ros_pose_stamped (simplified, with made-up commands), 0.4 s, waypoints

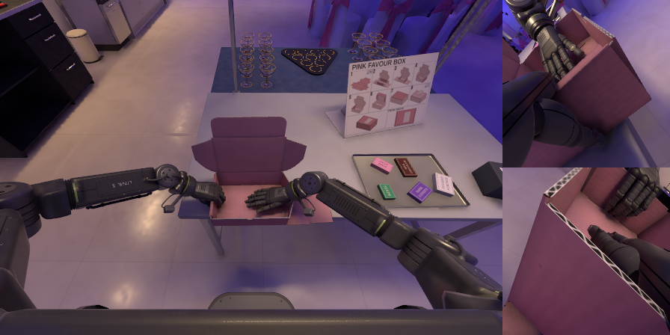R 426 -69 762, -8 12 -99, 13 99 11, 25, tips 47 87 63, 22 120 81, 4 129 85, -14 122 81, -33 103 72. L 429 122 797, 1 -15 -99, -4 99 -15, 9, tips 13 -27 107, 17 -48 105, 4 -49 104, -9 -49 103, -24 -53 91. Base. Head 0 53. Camera 124 0 1415, 60 0 -80, 0 -100 0
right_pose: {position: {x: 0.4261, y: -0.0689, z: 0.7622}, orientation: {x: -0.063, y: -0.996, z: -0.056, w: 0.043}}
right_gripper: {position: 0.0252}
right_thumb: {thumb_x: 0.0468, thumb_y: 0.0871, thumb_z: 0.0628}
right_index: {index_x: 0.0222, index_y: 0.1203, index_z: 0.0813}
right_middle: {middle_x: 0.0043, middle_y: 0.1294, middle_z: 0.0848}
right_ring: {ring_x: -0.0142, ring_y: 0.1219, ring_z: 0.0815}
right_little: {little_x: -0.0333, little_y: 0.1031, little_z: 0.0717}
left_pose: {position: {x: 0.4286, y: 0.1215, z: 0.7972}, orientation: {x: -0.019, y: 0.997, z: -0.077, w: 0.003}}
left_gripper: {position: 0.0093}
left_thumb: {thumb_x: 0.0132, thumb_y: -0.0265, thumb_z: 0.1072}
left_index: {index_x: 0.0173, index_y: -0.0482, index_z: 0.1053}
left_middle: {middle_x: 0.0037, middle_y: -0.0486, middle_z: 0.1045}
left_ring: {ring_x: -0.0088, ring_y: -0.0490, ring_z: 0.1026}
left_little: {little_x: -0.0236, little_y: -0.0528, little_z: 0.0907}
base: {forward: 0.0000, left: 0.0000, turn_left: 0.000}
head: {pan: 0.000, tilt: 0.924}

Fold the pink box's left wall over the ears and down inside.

right_pose: {position: {x: 0.4242, y: -0.0723, z: 0.7530}, orientation: {x: -0.062, y: -0.996, z: -0.028, w: 0.051}}
right_gripper: {position: 0.0102}
right_thumb: {thumb_x: 0.0475, thumb_y: 0.0869, thumb_z: 0.0630}
right_index: {index_x: 0.0222, index_y: 0.1212, index_z: 0.0809}
right_middle: {middle_x: 0.0041, middle_y: 0.1034, middle_z: 0.1048}
right_ring: {ring_x: -0.0152, ring_y: 0.1179, ring_z: 0.0865}
left_pose: {position: {x: 0.4283, y: 0.1226, z: 0.8000}, orientation: {x: -0.025, y: 0.999, z: -0.038, w: -0.003}}
left_gripper: {position: 0.0270}
left_thumb: {thumb_x: 0.0132, thumb_y: -0.0202, thumb_z: 0.1047}
left_index: {index_x: 0.0173, index_y: -0.0578, index_z: 0.1053}
left_middle: {middle_x: 0.0037, middle_y: -0.0603, middle_z: 0.1046}
left_ring: {ring_x: -0.0092, ring_y: -0.0576, ring_z: 0.1027}
left_little: {little_x: -0.0234, little_y: -0.0658, little_z: 0.0914}
base: {forward: 0.0000, left: 0.0001, turn_left: 0.000}
